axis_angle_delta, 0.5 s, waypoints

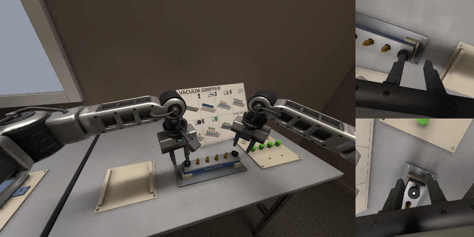R 463 -312 91, 13 -6 -99, -74 -67 -6, 40. L 413 -51 106, 2 -12 -99, -20 97 -12, 36. Base. Camera 130 -10 433, 86 -10 -50, -11 -99 0

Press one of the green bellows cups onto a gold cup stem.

right position: 2.6 -6.0 -2.0; rotation: -0.22 -0.44 0.87 34.0
left position: -2.1 5.8 2.7; rotation: -0.49 -0.02 0.87 30.0
